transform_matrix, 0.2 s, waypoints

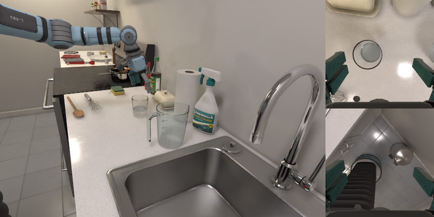R 553 -212 216, 0 0 -100, 0 -100 0, 120. L 324 674 154, 15 23 -96, 77 -63 -2, 118. Camera 643 -69 420, -26 87 -41, 95 30 5
right matrix: 1.000 0.001 -0.001 0.553 0.001 -1.000 -0.001 -0.212 -0.001 0.001 -1.000 0.216; gripper: 0.120
left matrix: 0.615 0.774 0.153 0.324 0.741 -0.633 0.225 0.674 0.271 -0.025 -0.962 0.154; gripper: 0.118

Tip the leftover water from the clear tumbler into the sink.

left matrix: 0.615 0.774 0.154 0.325 0.741 -0.633 0.224 0.675 0.271 -0.024 -0.962 0.151; gripper: 0.078
